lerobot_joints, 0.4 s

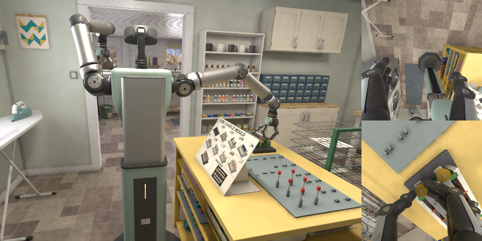R joints 15 110 -89 60 -22 49 19, 88 -871 945, 1 2 -100, 58 82 2, 20, tips 0 -20 145, 23 15 146, 0 18 147, -23 100 131. L joints 161 17 -144 86 -84 65 -142, 507 224 1361, 0 0 -100, 0 -100 0, 126, tips 0 76 145, 23 -74 147, 0 -74 147, -23 -74 147. Torso joints 784. Base. Camera -1138 54 1432, 94 -23 -26, -23 -97 3
{"right_j1.pos": 14.6, "right_j2.pos": 110.2, "right_j3.pos": -89.2, "right_j4.pos": 59.9, "right_j5.pos": -21.7, "right_j6.pos": 48.8, "right_j7.pos": 18.9, "right_grip.pos": 16, "right_thumb_x.pos": 0.0, "right_thumb_y.pos": -19.9, "right_thumb_z.pos": 145.0, "right_index_x.pos": 23.0, "right_index_y.pos": 14.5, "right_index_z.pos": 145.9, "right_middle_x.pos": 0.0, "right_middle_y.pos": 17.6, "right_middle_z.pos": 147.0, "right_ring_x.pos": -23.0, "right_ring_y.pos": 100.2, "right_ring_z.pos": 130.8, "left_j1.pos": 160.9, "left_j2.pos": 17.3, "left_j3.pos": -144.2, "left_j4.pos": 85.8, "left_j5.pos": -83.7, "left_j6.pos": 65.2, "left_j7.pos": -141.9, "left_grip.pos": 100, "left_thumb_x.pos": 0.0, "left_thumb_y.pos": 75.7, "left_thumb_z.pos": 144.9, "left_index_x.pos": 23.0, "left_index_y.pos": -74.1, "left_index_z.pos": 146.5, "left_middle_x.pos": 0.0, "left_middle_y.pos": -74.1, "left_middle_z.pos": 146.5, "left_ring_x.pos": -23.0, "left_ring_y.pos": -74.1, "left_ring_z.pos": 146.5, "t1.pos": 784.1, "forward.pos": 0.0, "left.pos": 0.0, "turn_left.pos": 0.0}

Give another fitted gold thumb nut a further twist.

{"right_j1.pos": 27.6, "right_j2.pos": 109.0, "right_j3.pos": -91.1, "right_j4.pos": 56.6, "right_j5.pos": -37.0, "right_j6.pos": 45.3, "right_j7.pos": 49.5, "right_grip.pos": 3, "right_thumb_x.pos": 0.0, "right_thumb_y.pos": -11.8, "right_thumb_z.pos": 142.4, "right_index_x.pos": 23.0, "right_index_y.pos": 11.1, "right_index_z.pos": 144.7, "right_middle_x.pos": 0.0, "right_middle_y.pos": 9.5, "right_middle_z.pos": 144.7, "right_ring_x.pos": -23.0, "right_ring_y.pos": 89.6, "right_ring_z.pos": 139.0, "left_j1.pos": 160.9, "left_j2.pos": 17.3, "left_j3.pos": -144.2, "left_j4.pos": 85.8, "left_j5.pos": -83.7, "left_j6.pos": 65.2, "left_j7.pos": -141.9, "left_grip.pos": 100, "left_thumb_x.pos": 0.0, "left_thumb_y.pos": 75.7, "left_thumb_z.pos": 144.9, "left_index_x.pos": 23.0, "left_index_y.pos": -74.1, "left_index_z.pos": 146.5, "left_middle_x.pos": 0.0, "left_middle_y.pos": -74.1, "left_middle_z.pos": 146.5, "left_ring_x.pos": -23.0, "left_ring_y.pos": -74.1, "left_ring_z.pos": 146.5, "t1.pos": 784.1, "forward.pos": 0.2, "left.pos": 0.0, "turn_left.pos": 0.0}
